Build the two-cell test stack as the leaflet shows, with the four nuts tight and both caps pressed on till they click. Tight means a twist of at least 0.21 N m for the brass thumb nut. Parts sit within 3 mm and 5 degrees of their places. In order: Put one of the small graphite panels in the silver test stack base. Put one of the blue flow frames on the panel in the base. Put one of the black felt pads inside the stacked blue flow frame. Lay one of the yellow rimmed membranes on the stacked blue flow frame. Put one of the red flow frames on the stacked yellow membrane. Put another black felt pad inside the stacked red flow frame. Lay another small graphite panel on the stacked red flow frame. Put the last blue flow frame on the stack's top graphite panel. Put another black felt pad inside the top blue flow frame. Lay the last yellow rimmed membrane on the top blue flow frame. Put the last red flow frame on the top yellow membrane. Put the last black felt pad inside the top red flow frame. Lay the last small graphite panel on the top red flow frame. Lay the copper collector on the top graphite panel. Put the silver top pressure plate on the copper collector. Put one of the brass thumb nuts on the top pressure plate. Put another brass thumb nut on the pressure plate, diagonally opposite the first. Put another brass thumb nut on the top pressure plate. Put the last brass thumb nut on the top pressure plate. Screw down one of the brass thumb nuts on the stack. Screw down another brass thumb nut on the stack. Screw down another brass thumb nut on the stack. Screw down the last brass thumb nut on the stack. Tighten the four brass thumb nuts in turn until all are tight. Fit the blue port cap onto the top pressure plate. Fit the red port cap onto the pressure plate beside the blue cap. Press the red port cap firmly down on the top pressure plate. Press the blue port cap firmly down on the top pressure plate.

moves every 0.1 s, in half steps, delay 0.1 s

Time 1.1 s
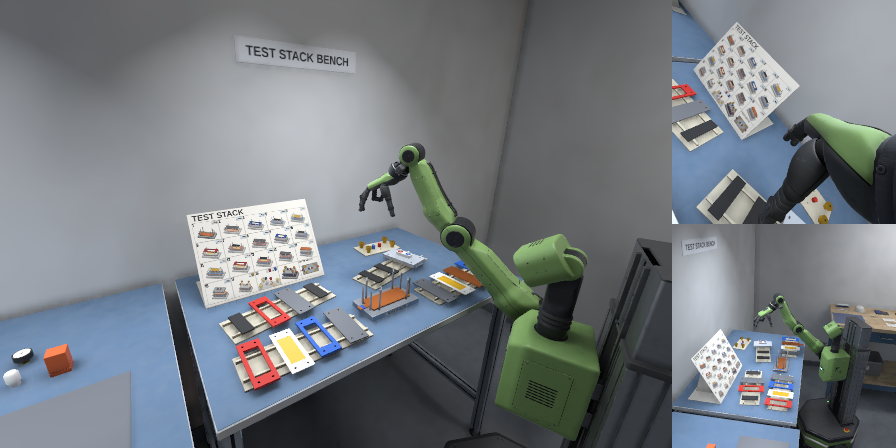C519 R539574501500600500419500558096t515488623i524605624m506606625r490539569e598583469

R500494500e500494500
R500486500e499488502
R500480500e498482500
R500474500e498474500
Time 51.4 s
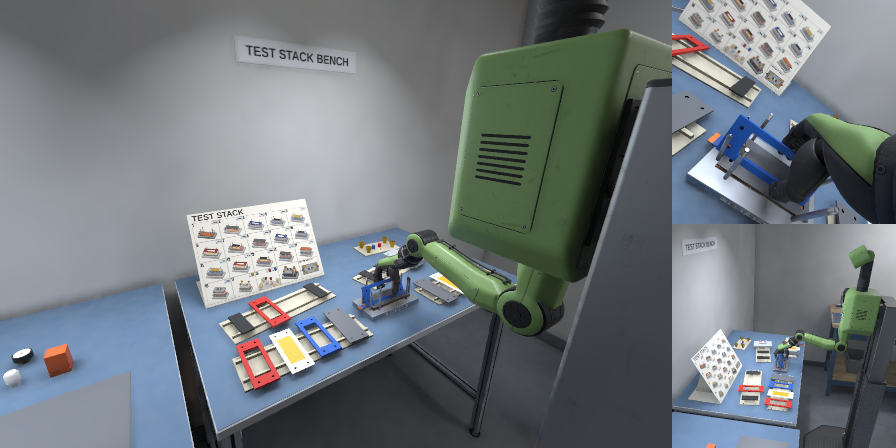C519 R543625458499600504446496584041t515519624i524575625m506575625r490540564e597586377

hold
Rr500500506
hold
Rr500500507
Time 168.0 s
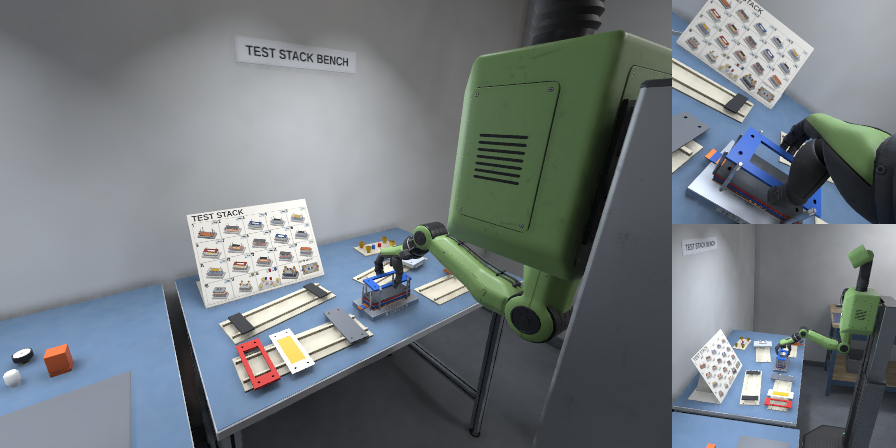C519 R543615457492599511448487584053t514513624i523581625m507581626r490543556e599586371

R499512502490500492500
R497512505483500490500
R497516503486500491500
R498520500
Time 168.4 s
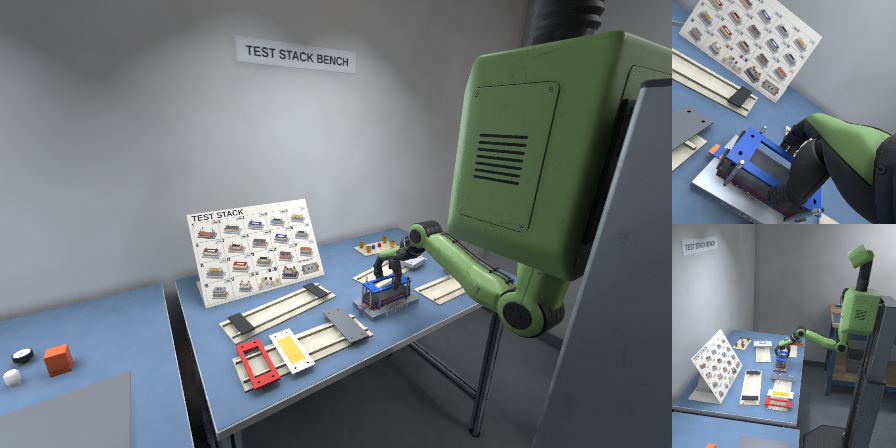C519 R543619457498600502447497585053t514513624i523581625m507581626r490543556e596586376

R500524500
R501526498500500500500
R500520500
R500512500t502515498i500493500m499492498
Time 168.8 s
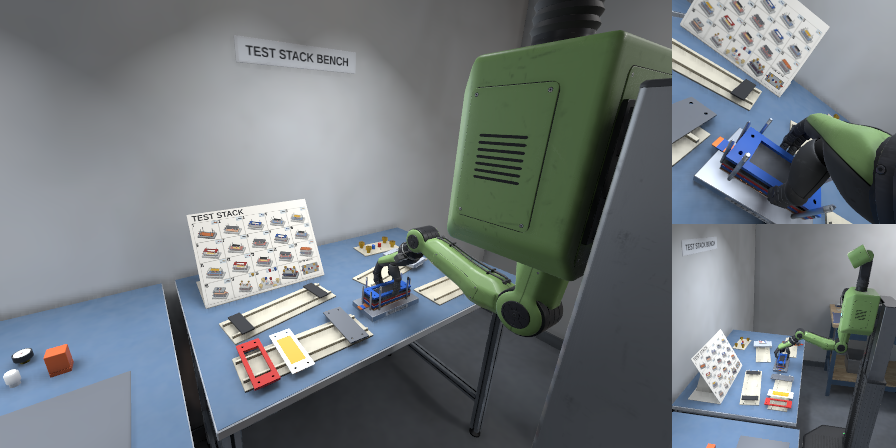C519 R543624457498600501447498585053t514513624i523581625m507581626r490543556e597586375

R500506500
R500502500
hold
hold
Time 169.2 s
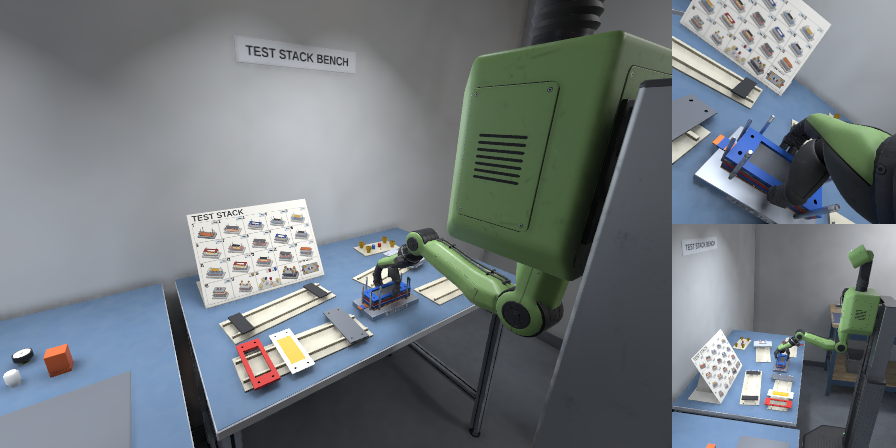C519 R543624457498600501447498585053t515513624i524581626m506581625r490543556e597586375

R500500500t500511499i500495500m500494499
Rt500504500i500498500m500498500
Rt500499500i500501500m500501500
Rt500498500i500502500m500502500
Rt500497500i500504500m500503500
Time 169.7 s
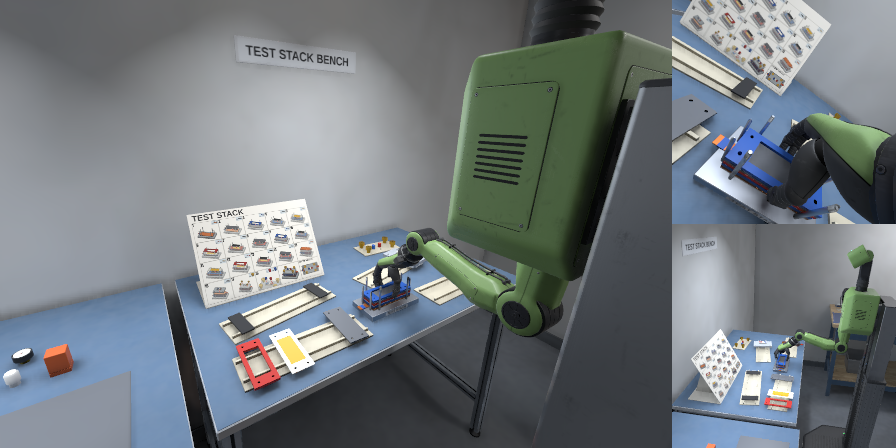C519 R543624457498600501447498585057t515511624i524582626m506582626r490543556e597586375

Rt500496500i500505500m500504500
Rt500494500i500505500m500506500r500498504
Rt500496500r500499505
Rr500499506
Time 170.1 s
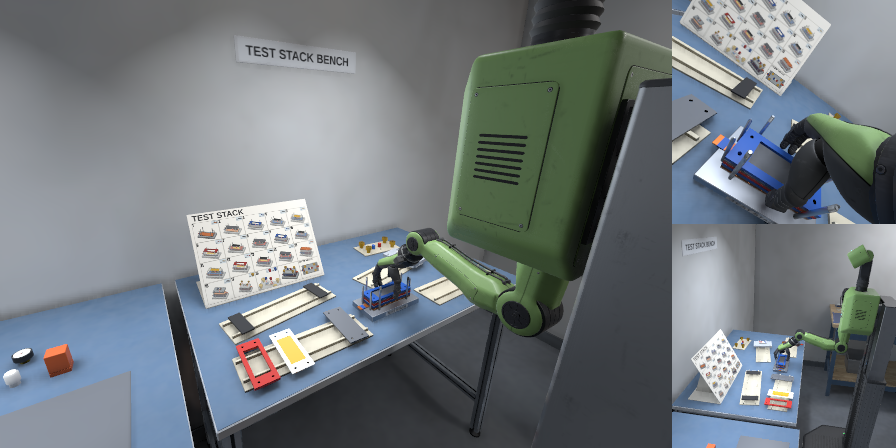C519 R543624457498600501447498585067t515506624i524588626m506588626r490542559e597586375

Rr500499506
R500498500r500499505
R500490500
R500476500
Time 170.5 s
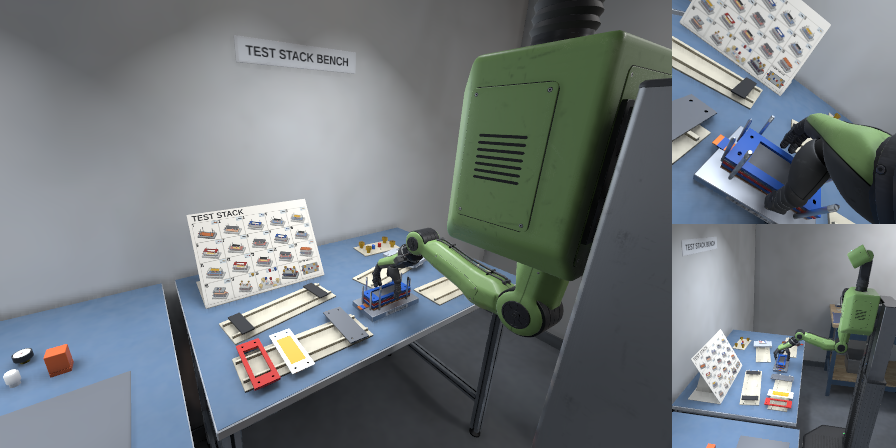C519 R543623457498600501447498585069t515505624i524588626m506589626r490541565e597586375

R500450500
R500428500
R498434500
R498454500
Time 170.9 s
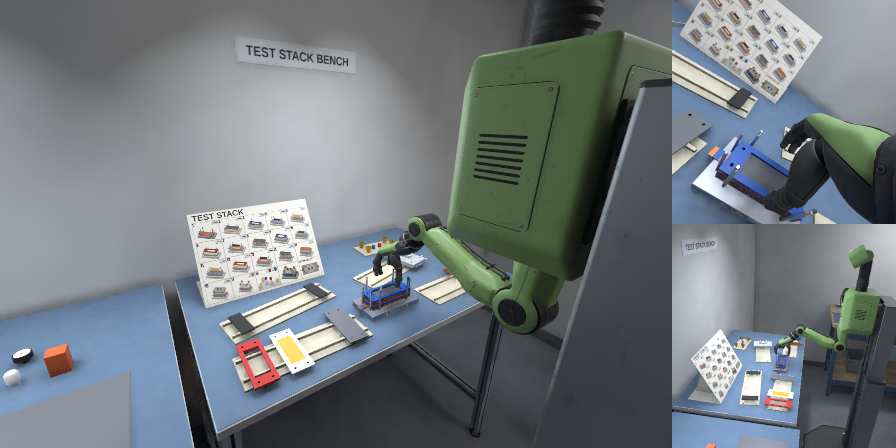C519 R543611457498600501447498585069t515505624i524588626m506589626r490541565e595586378

R500476500
hold
hold
hold
B500500502
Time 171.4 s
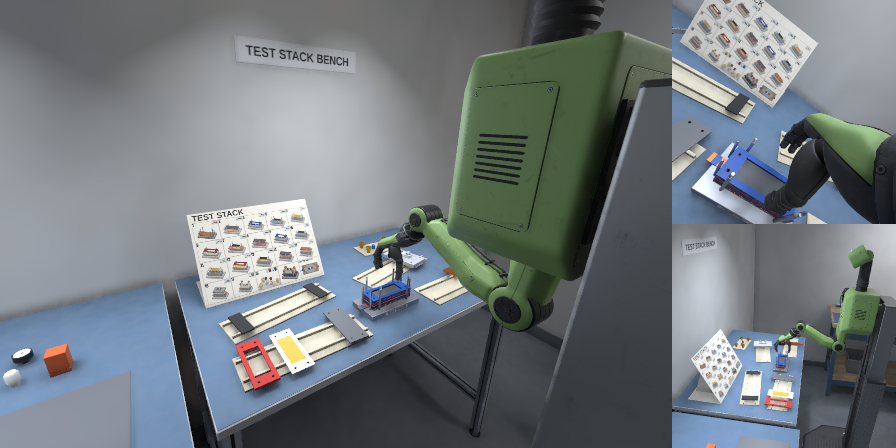C519 R543608457498600501447498585069t515505624i524588626m506589626r490541565e594586379

B500500509
B500500519
B500500529
R498500499 B500500538
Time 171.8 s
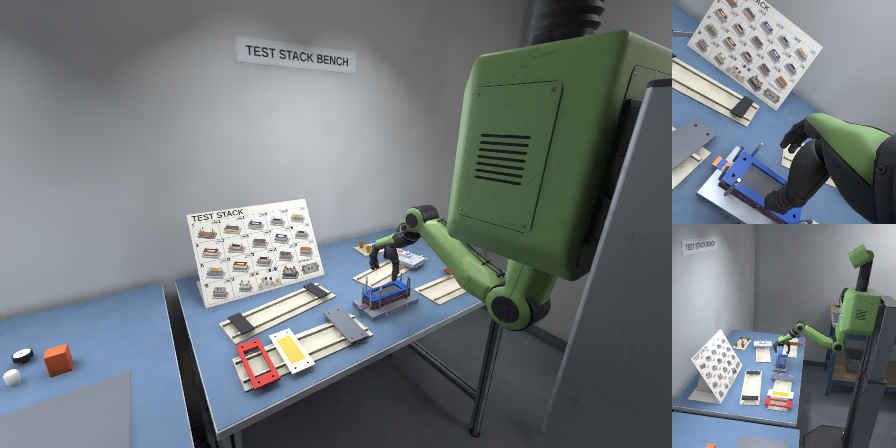C519 R537608455498600501443498582069t515505624i524588626m506589626r490541565e592586380

B500500547
R498498499 B500500555
B500500562
R498500500 B500500568
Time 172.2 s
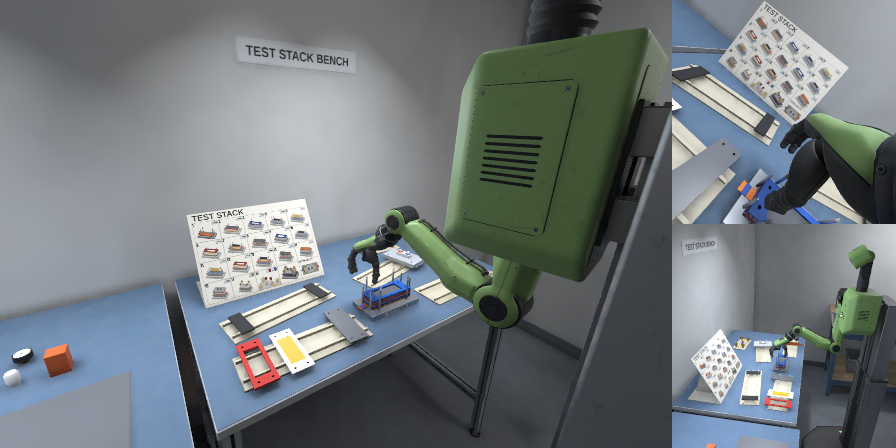C519 R518608448498600500430498572069t515505624i524588626m506589626r490541565e585586382

B500500573
B500500577
R498500499500500500500 B500500579
B500500581
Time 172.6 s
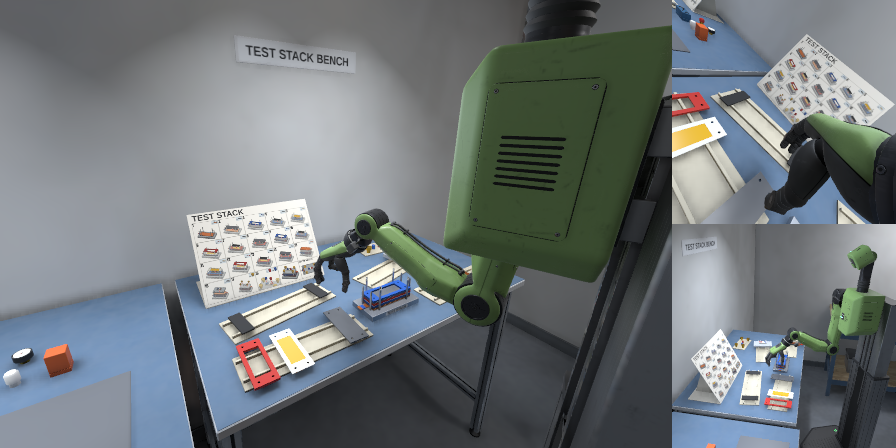C519 R494608433498600500416498554069t515505624i524588626m506589626r490541565e574586384

B500500581
B500500580
B500500577
B500500574
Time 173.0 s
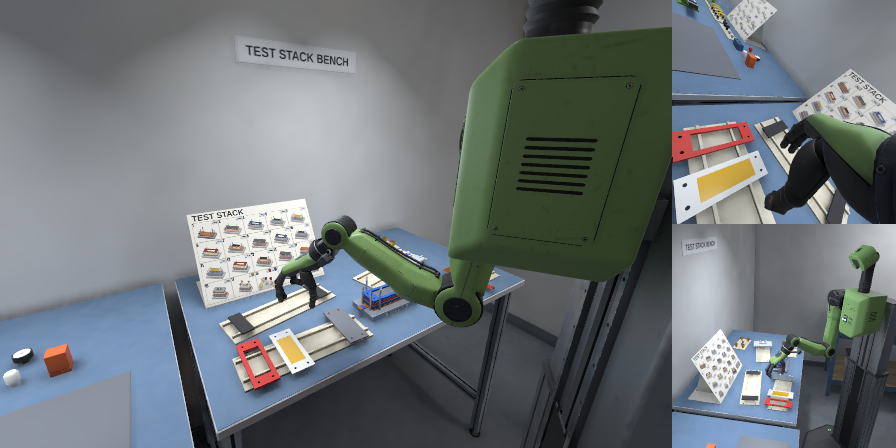C519 R474608411498600499405498532069t515505624i524588626m506589626r490541565e563586383

B500500569
B500500563
B500500556
R502498501 B500500549
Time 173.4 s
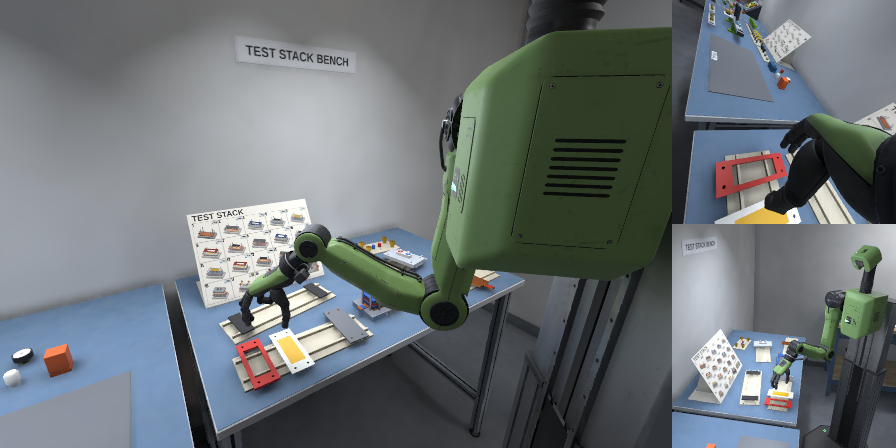C519 R461608391498600499401498514069t515505624i524588626m506589626r490541565e554586380

B500500540
B500500530
B500500521
B500500511
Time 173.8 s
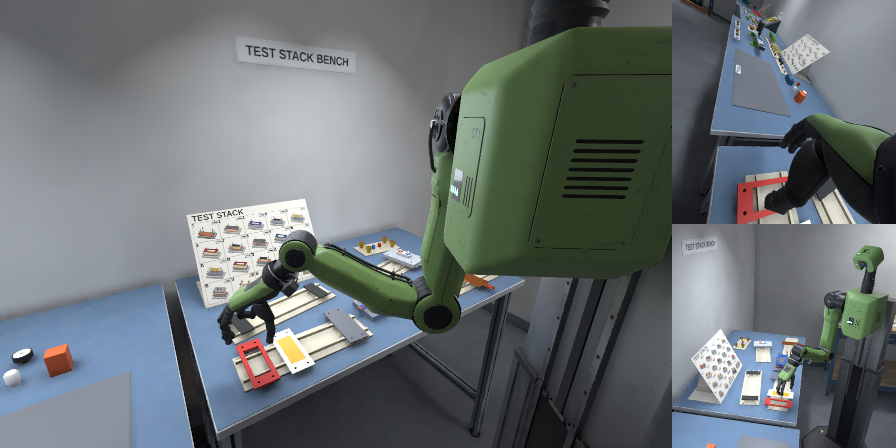C519 R457608380498600499400498504069t515505624i524588626m506589626r490541565e550586379

R500500502
hold
hold
hold
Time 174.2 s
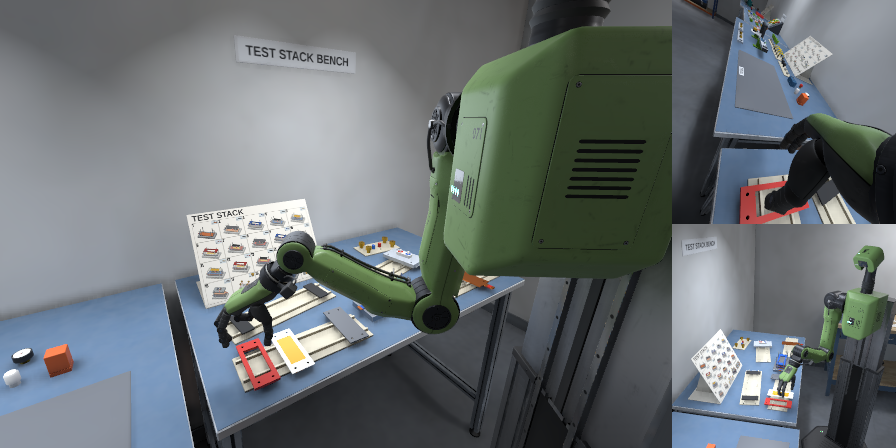C519 R456608379498600499400498503069t515505624i524588626m506589626r490541565e549586379

hold
R502504516497508497500t500509500i500493500m500492500
R504510536496520493500t500503500i500500499m500499500
R508516562493534489500t500507500i500498500m500497499r500500499
R513520579493546487500t500504500i500496500m500495500r500499501
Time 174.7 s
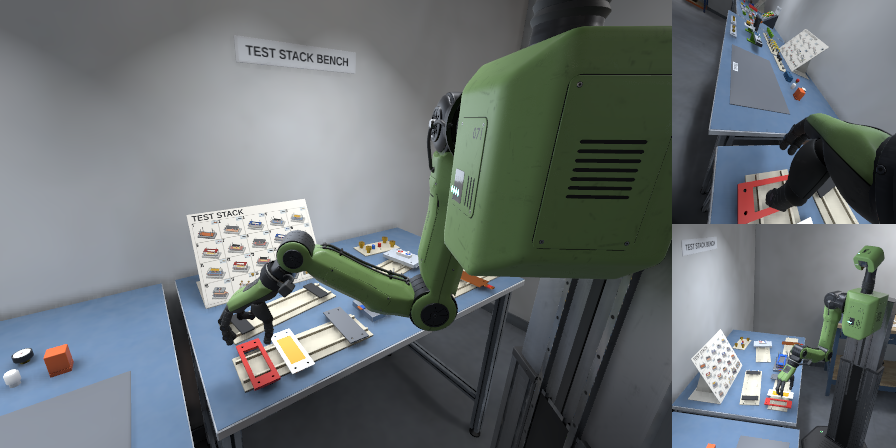C519 R457609384502600497401502514061t515510624i524585625m506585626r490541565e549586385

R514522587492552485500m500495500
R514520587495552487500t500504500m500495500
R516518585495552487500t500500499i500500499m500499500
R518518584497554488500t500506500i500497500m500497500r500501499
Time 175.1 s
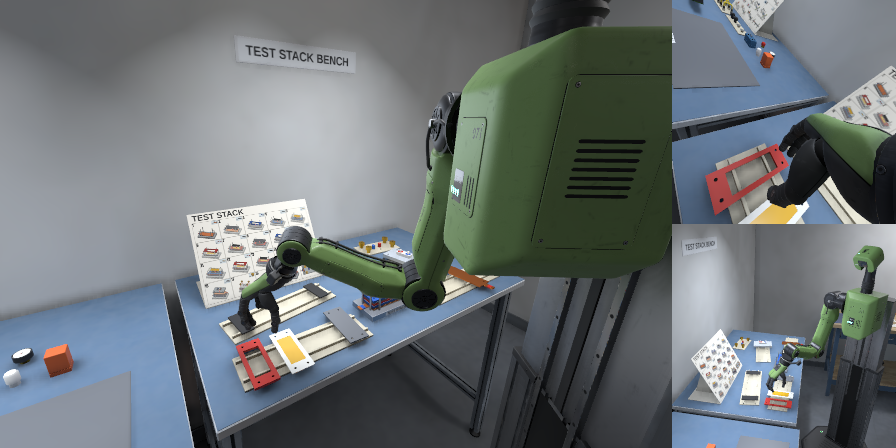C519 R461614402509599489414513549051t515514624i524581626m506580625r490540566e548584400

R520516584498554490500t500501500r500501500
R521516581500554492500t500504500r500500499
R523516579500554492500t500499500r500500501
R524514576503554493500
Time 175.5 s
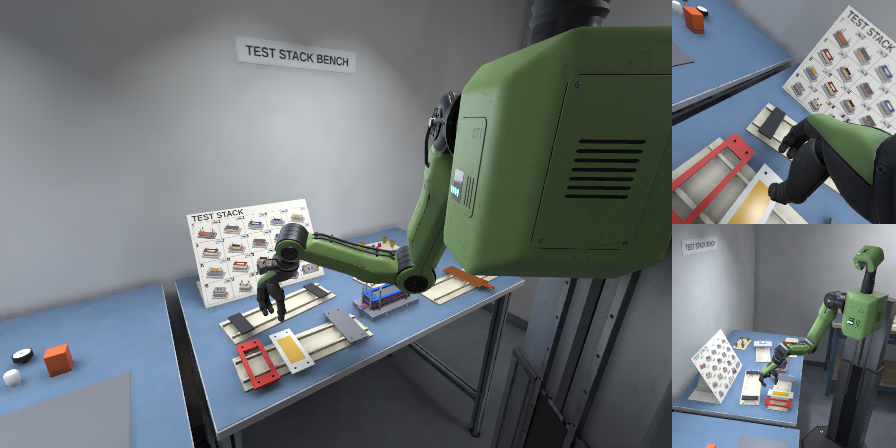C519 R465618419511598483442520579046t515517624i524578626m506578625r490540566e547580411

R526512576504554493500
R526514574504556493500
R527512572507556494500
R529512571507554496500
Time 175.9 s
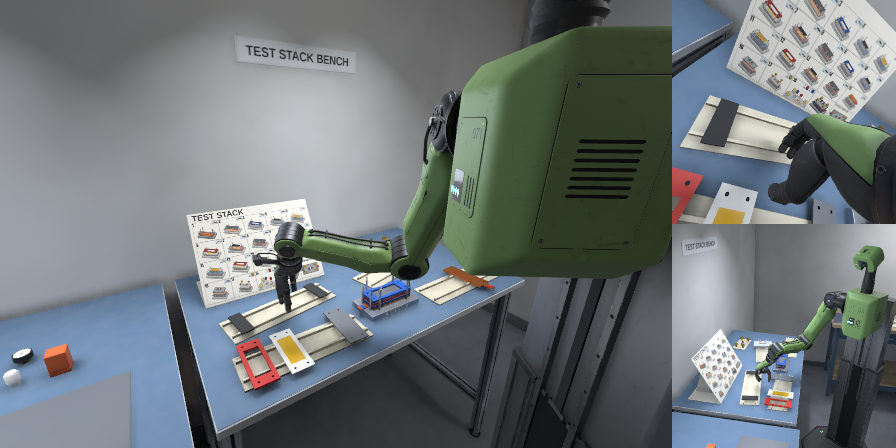C519 R470621435509598482480520596046t515516624i524578626m506578625r490540567e545577418

R531510569509554496500
R532510566509554496500
R532508564512554497500
R533506562514552497500
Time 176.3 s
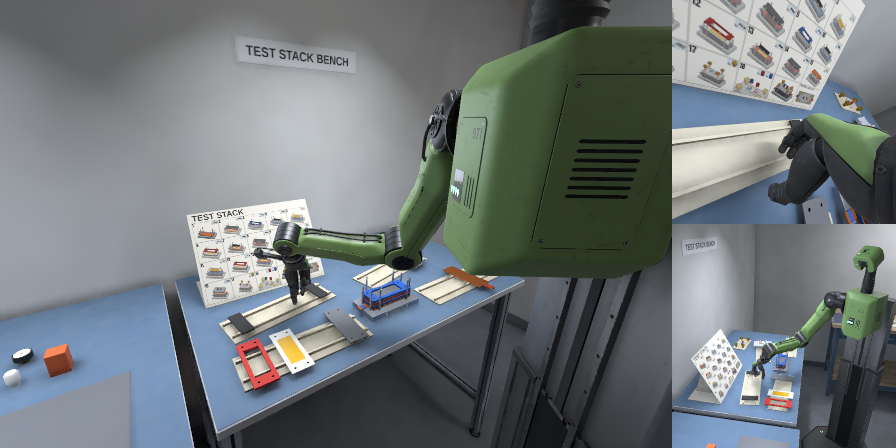C519 R476624450505599486521513597046t515516624i524578626m506578625r490540567e542573423

R537504559514552497500
R536504557516552498500
R536504555516552498500
R534502549516548498500
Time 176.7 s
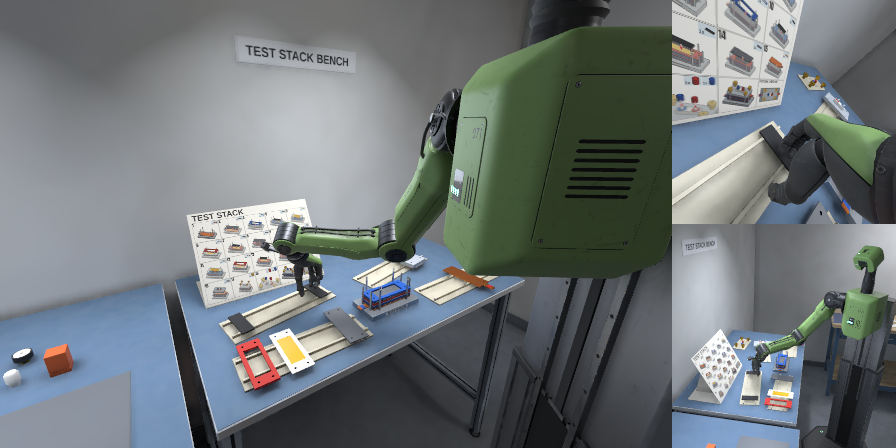C519 R483625463502600495557503582046t515516624i524578626m506578625r490540567e539570427

R527500537514536499500
R520500524510522500500
R511498512504510499500
hold
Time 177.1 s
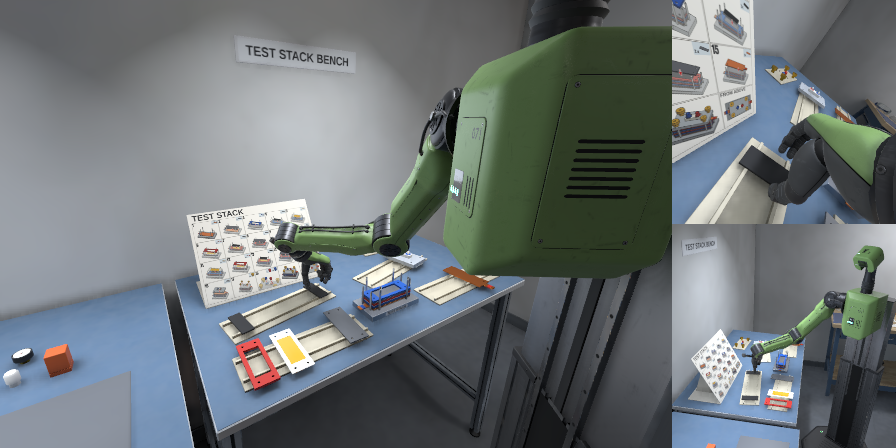C519 R488626470503600503575496566046t515516624i524578626m506578625r490540567e538568429

R502498500500500500500
hold
R500502498
R500508498
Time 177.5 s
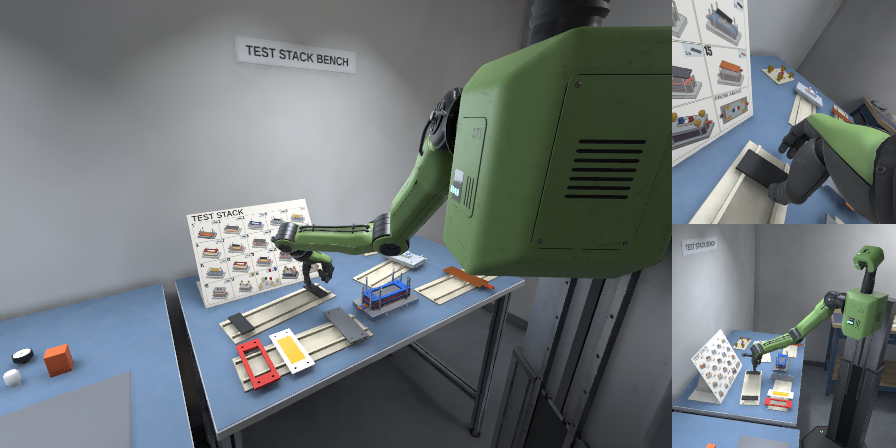C519 R489626470503600503575496566046t515516624i524578626m506578625r490540567e538568429

R500516498498500500500
R500526498499502502500
R498530499499500502500
R500524500499500502500
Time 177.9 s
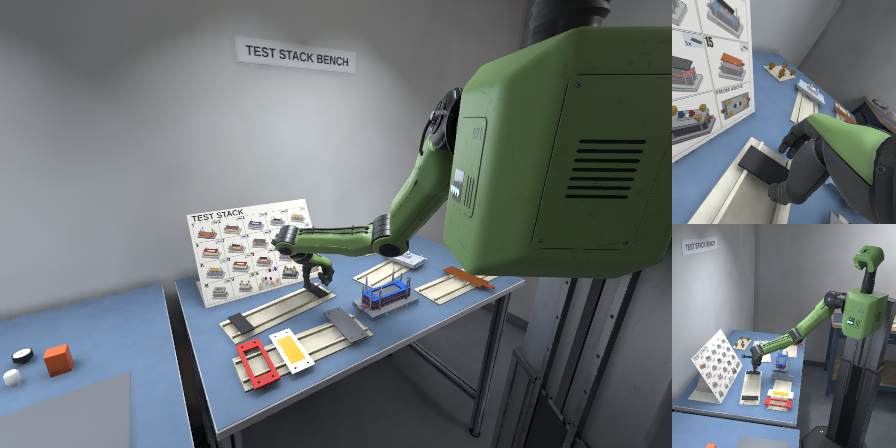C519 R488630470502600502576497565046t515516624i524578626m506578625r490540567e537569427

R500516500
hold
hold
hold
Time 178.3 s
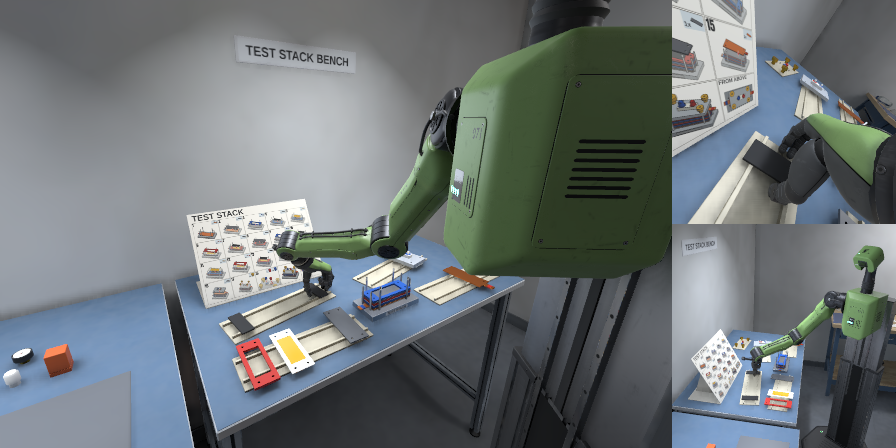C519 R488633470501600501576499565046t515516624i524578626m506578625r490540567e536569427

hold
Rt500504500i500496500m500496500
Rt500511500i500488500m500488500
Rt500511500i500488500m500488500
Rt500501500i500499500m500499500r500500499
Rt500505499i500500499m500500499r500500498
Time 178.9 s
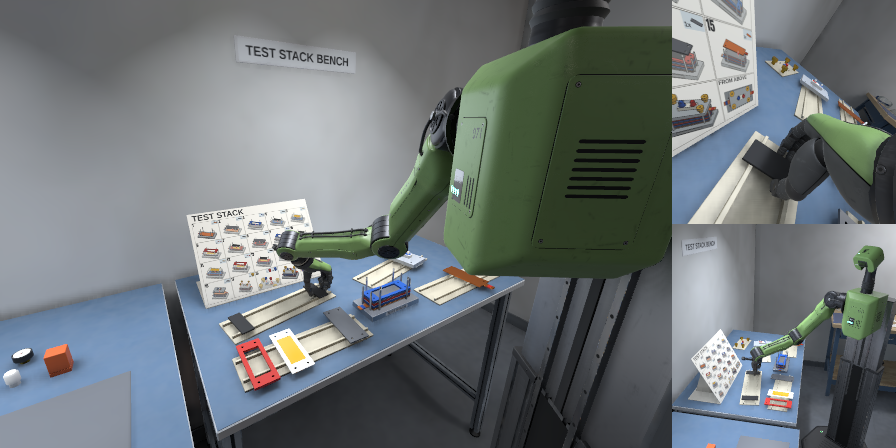C519 R488633470501600501576499565033t515522625i524569626m506569626r490540567e537569427

Rt501511498i499498499m500498498r500500497
Rt501511498i499495499m500496498r500500497
Rt501511498i499493499m500493498r500500497
Rr500500497
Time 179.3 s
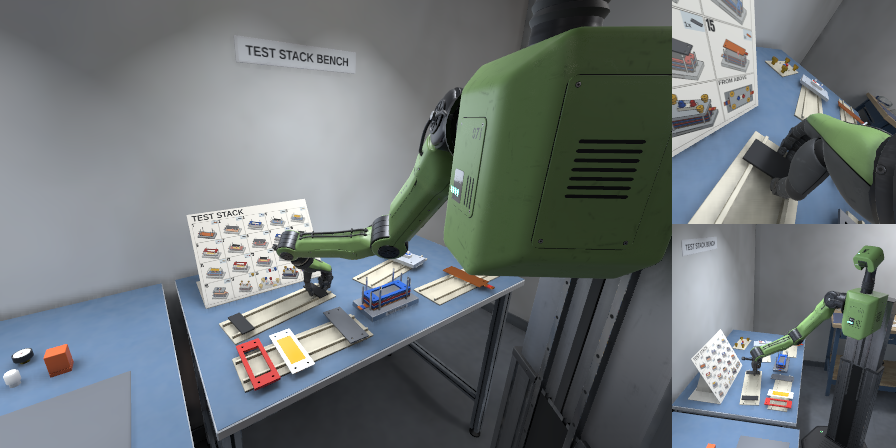C519 R488633470501600501576499565033t515524624i523571626m506571625r490541563e537569427

R500494500r500500497
R500488500t501511498r500500497
R500476498501496498500
R500466498501490498500r500501497
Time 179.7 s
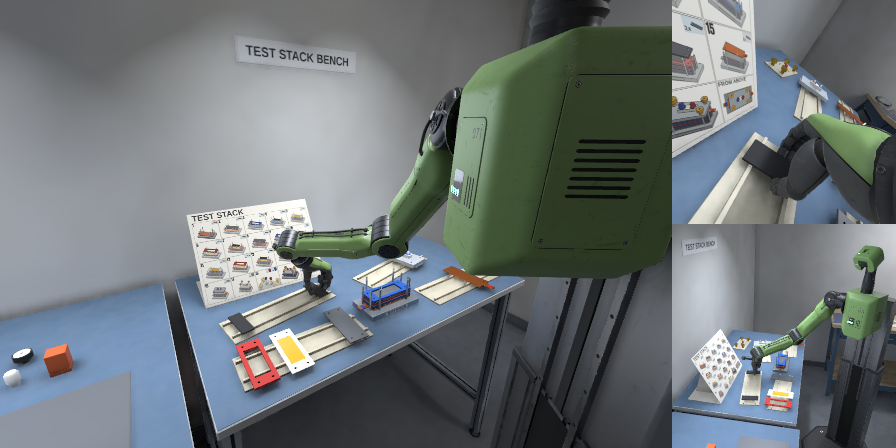C519 R488631470501600502575498566032t515523624i523570626m506570625r490541560e537569428

R499470496499482496500
R498480492495472497500
R497486486493462496500m500495499r500501498
R493486481493456496500
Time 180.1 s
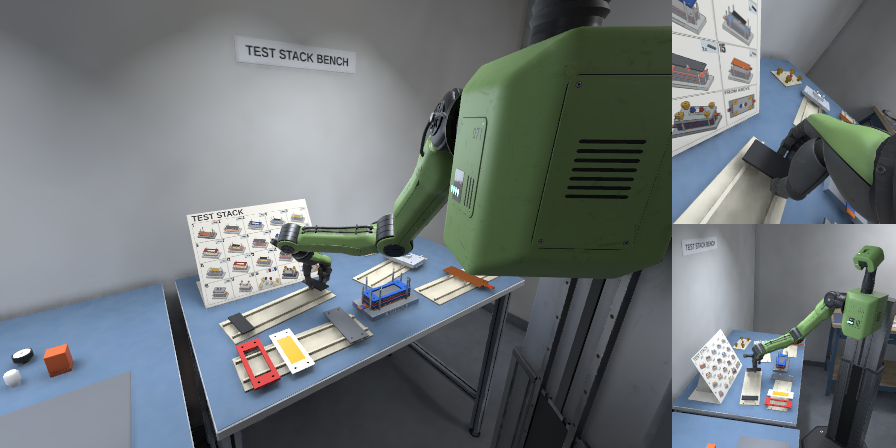C519 R488625468503600500563498577032t515523624i523570626m506570625r490542557e543569429

R494484473493452496500
R495484468493450496500
R494484465493450496500
R493484461495450495500
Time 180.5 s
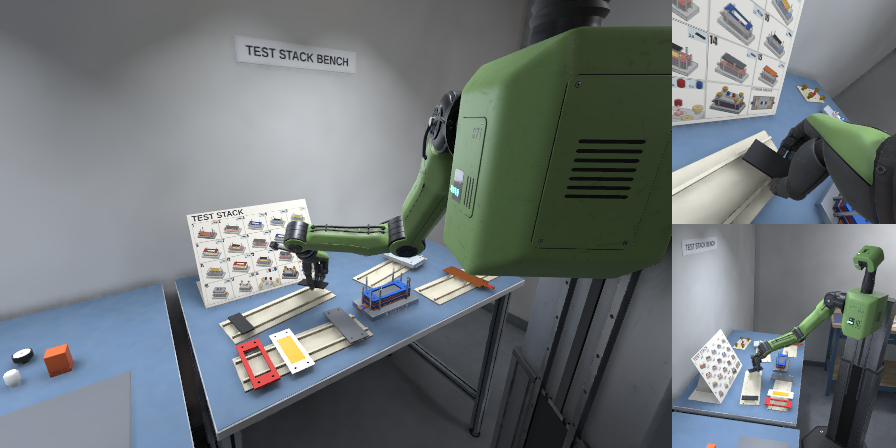C519 R487622463508600497531500595032t515523624i523570626m506570625r490542556e550570430

R492482459495450495500
R494482458497450495500
R494482456497450495500
R495482454497448495500
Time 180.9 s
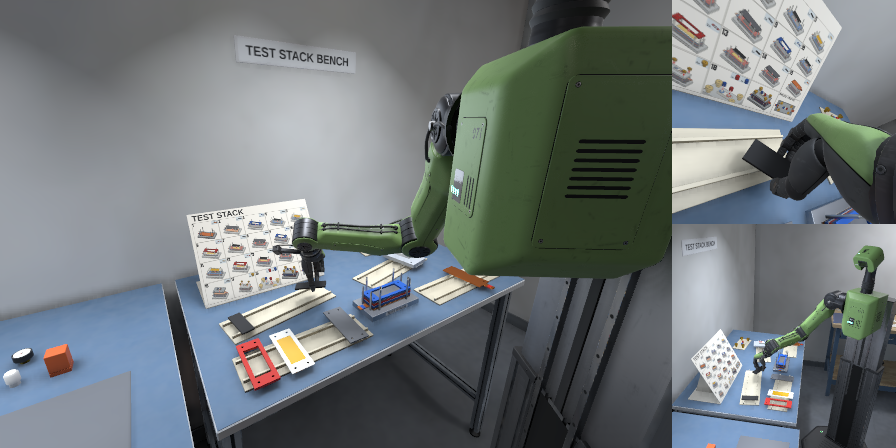C519 R486618454513599498494503600032t515523624i523570626m506570625r490542556e557570430

R496480450499448494500
R498480449499450496500
R498480449501450496500
R498480449501450496500
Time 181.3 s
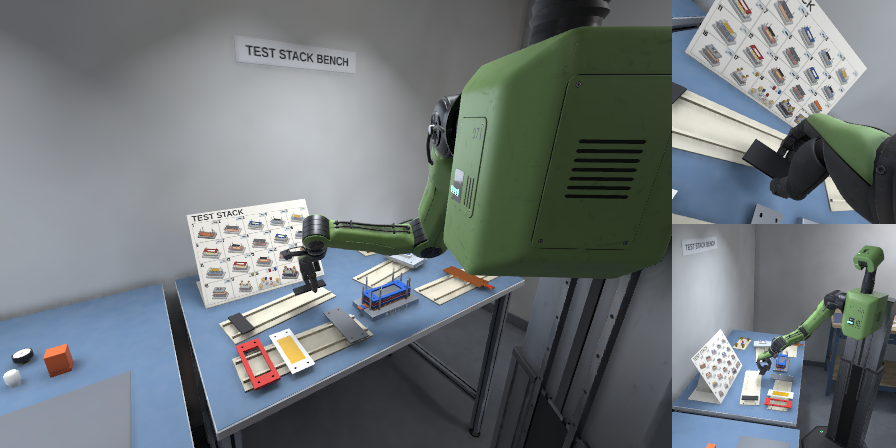C519 R486613444516599503456504590032t515523624i523570626m506570625r490542556e564570429

R500480447501450498500
R501478444503450497500
R504478446503450497500
R504478448506454499500
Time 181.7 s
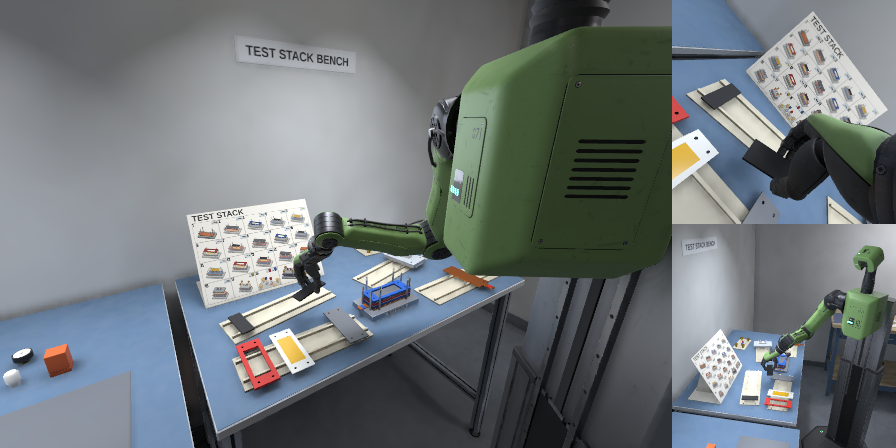C519 R486608433516598512426504567032t515523624i523570626m506570625r490542556e569571427

R503484460504466499500
R502490473502478500500
R501496485
R501500496500496500500
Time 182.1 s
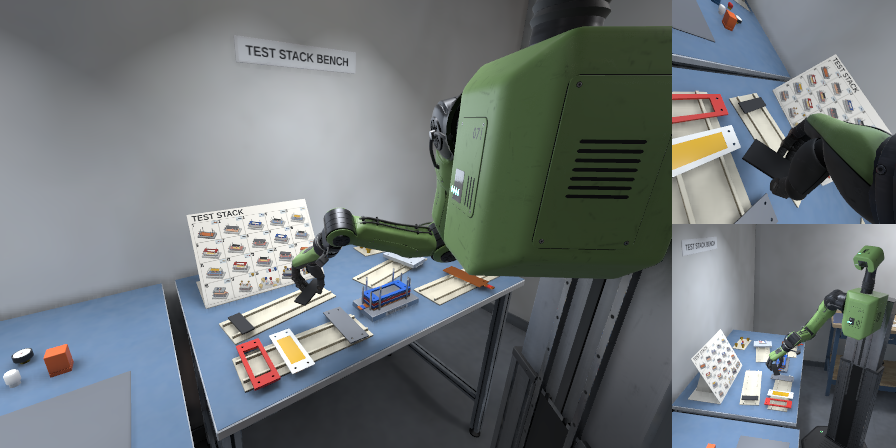C519 R487605426513597518413502549032t515523624i523570626m506570625r490542556e572572426

hold
hold
hold
hold
R498500499
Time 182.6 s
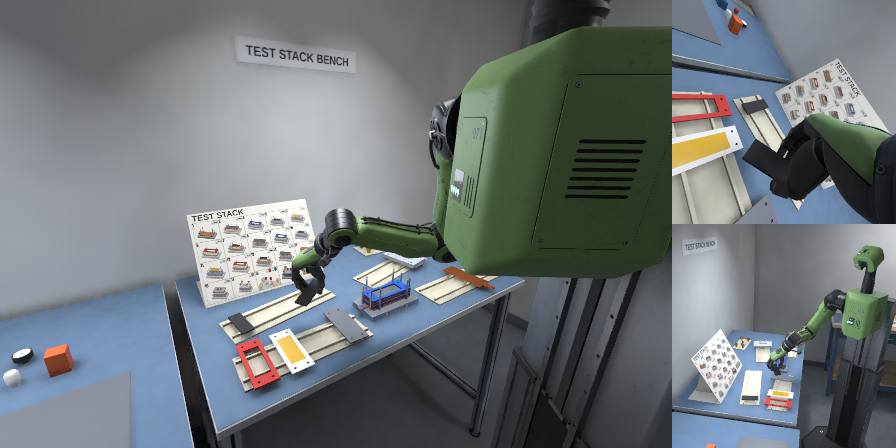C519 R487605426513597519412502548032t515523624i523570626m506570625r490542556e572572426

hold
hold
Rt500512497r500501500
hold
hold
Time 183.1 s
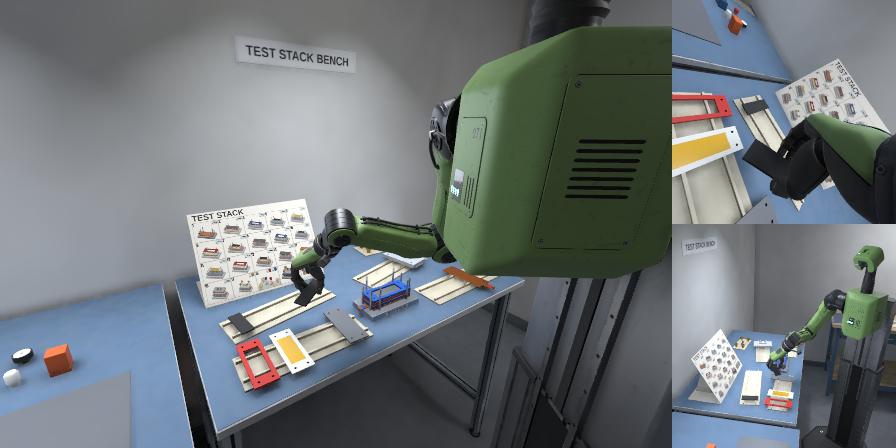C519 R486605426513597518412502548032t515523624i523570626m506570625r490543556e572572426

B500500497
B500500487
B500500473
R502500500 B500500459
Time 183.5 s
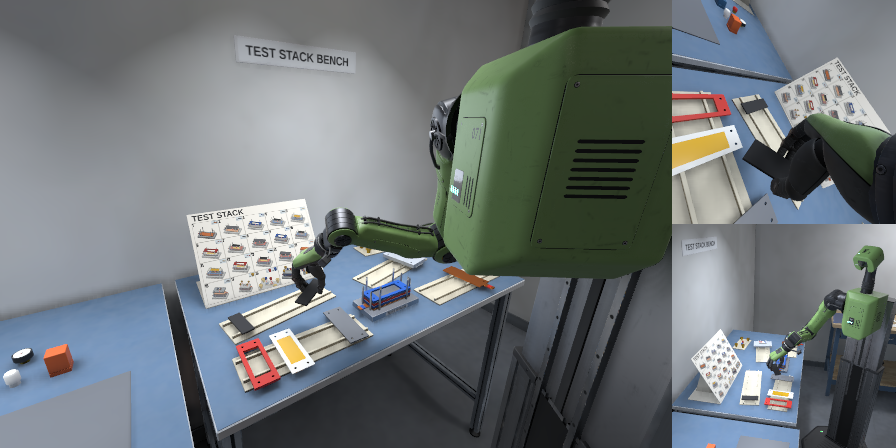C519 R489605428513597518413502550032t515523624i523570626m506570625r490543556e575572425

B500500447
R502500501 B500500437
R502500501500502500500 B500500430
B500500427
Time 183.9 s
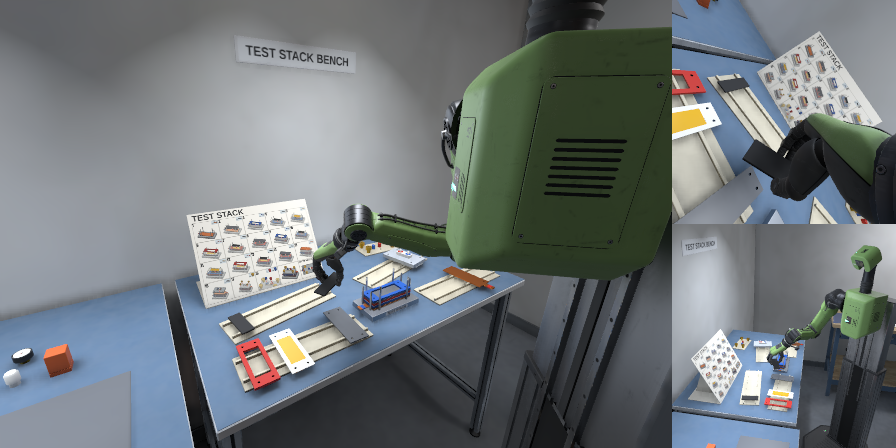C519 R505605441516597516423502564032t515523624i523570626m506570625r490543556e592572424

B500500427
B500500429
B500500434
B500500442
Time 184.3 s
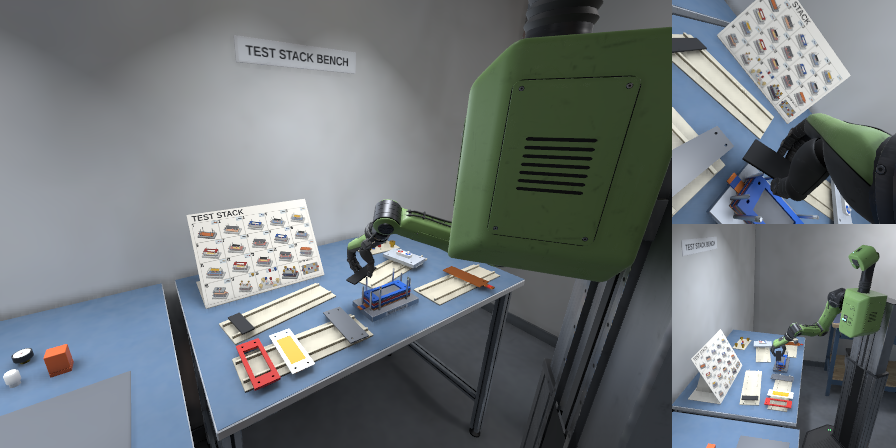C519 R530605453519597511439503579032t515523624i523570626m506570625r490543556e610572418

B500500453
B500500465
R498500499 B500500479
hold
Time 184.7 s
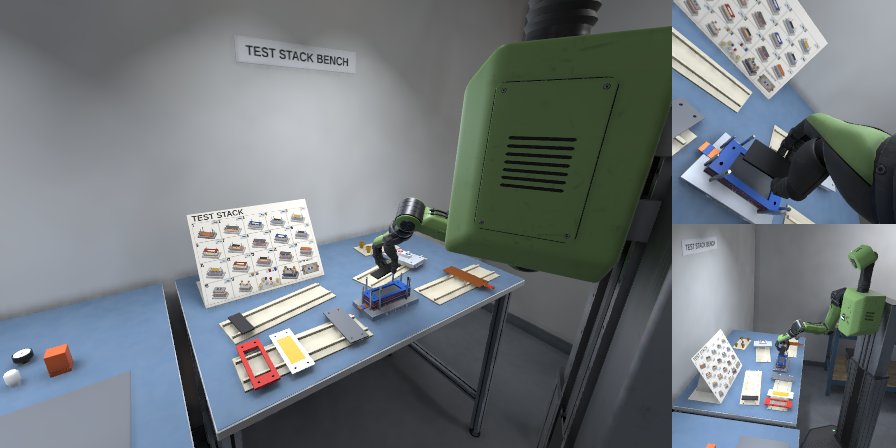C519 R545605457520597509450503587032t515523624i523570626m506570625r490543556e618572413

R496498501
hold
hold
hold
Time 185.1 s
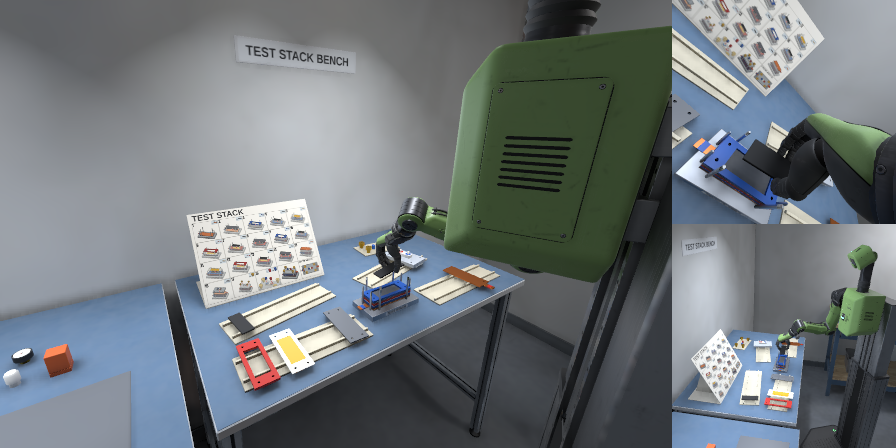C519 R545605458521597509451503587032t515523624i523570626m506570625r490543556e618572413

R502510500500498500500t502511498i500494499m499494498
R501522498498498500500
R500536498497498503500
R500544500497498503500
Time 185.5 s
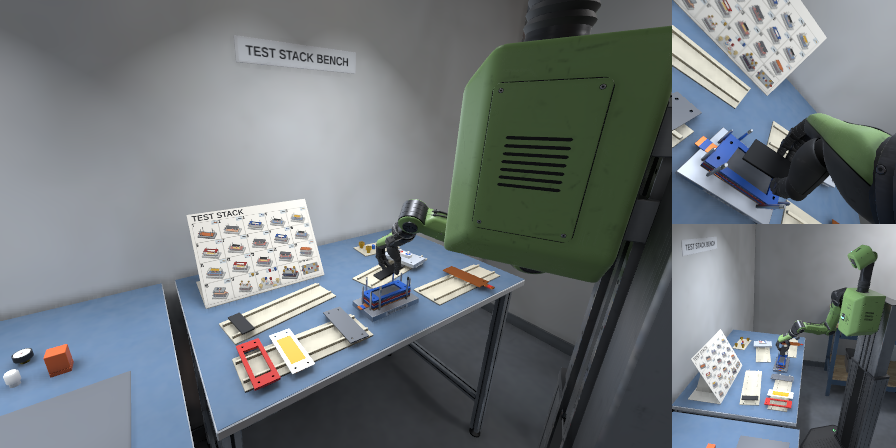C519 R545608457520598508450503586032t516523624i524570626m506570625r490543556e619572411

R500544500497498503500
R500538500496500501500
R500526500
R500516500498500500500
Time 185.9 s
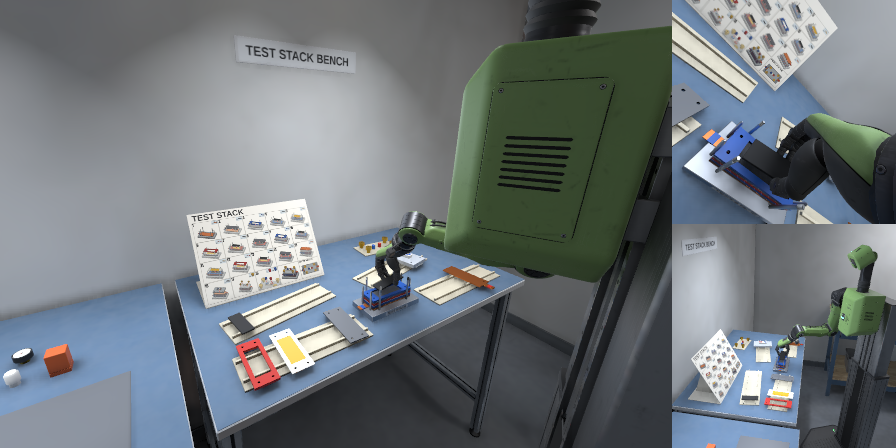C519 R545617457519598505449505586032t516523624i524570626m506570625r490543556e619573408

R502514500
R502514500
R500510502
R499508502500500502500
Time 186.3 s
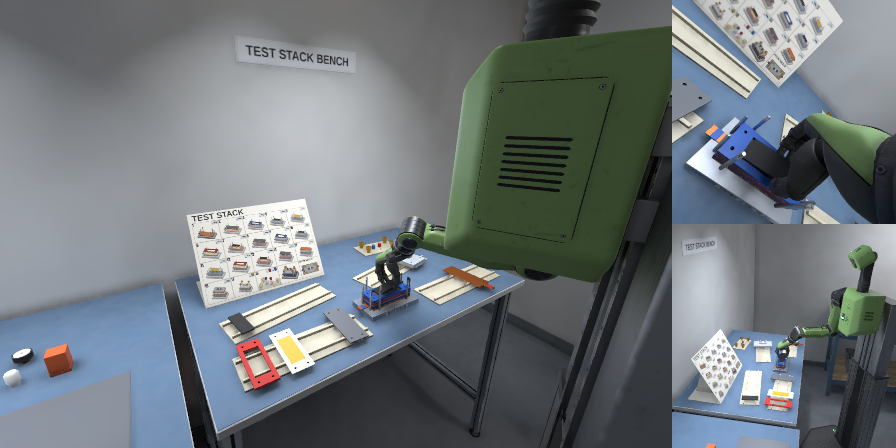C519 R546620457519598504449506586032t516523624i524570626m506570625r490543556e619574407

R495504503
R495502503
R494502501
R494502499t500512498m500495499
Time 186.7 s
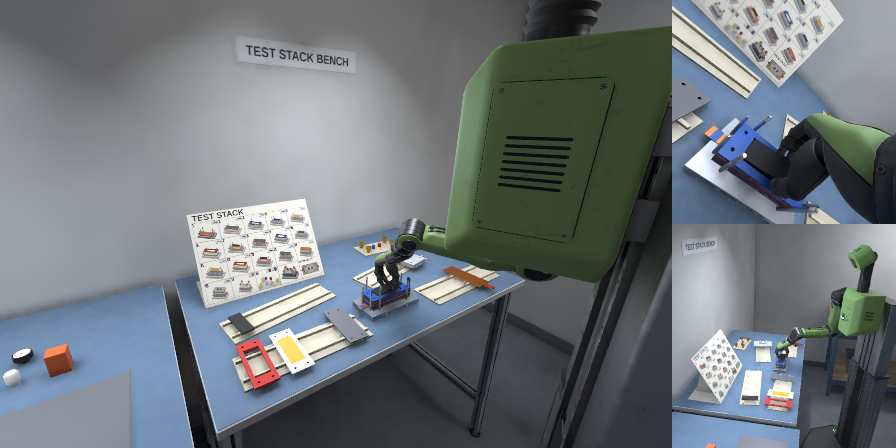C519 R545621458518598504449505586032t516523624i524570626m506570625r490543556e618574407

R498502499498500499500
R500502498
hold
hold
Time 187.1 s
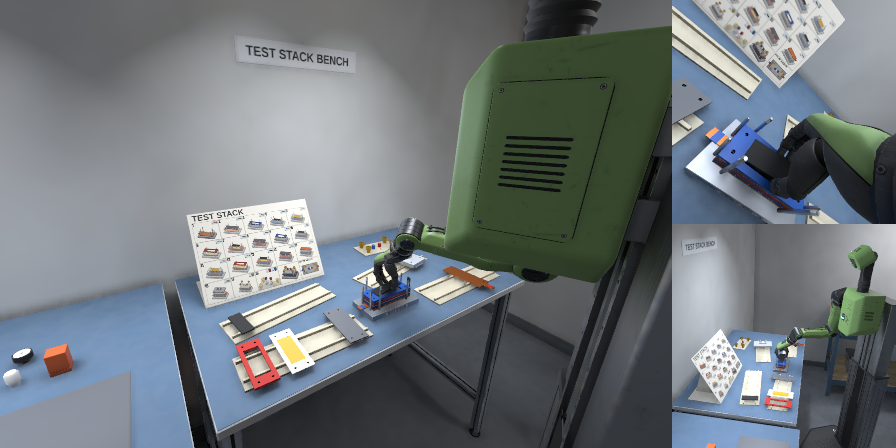C519 R544621458518598504449506586032t515523625i524570626m506570626r490543556e617575407

Rt500506498i500497499m500497499
Rt501500500i500500501m500499500
Rt500498500i500502500m500502500
Rt500498500i500503500m500503500
R500504500t500497500i500505500m500505500
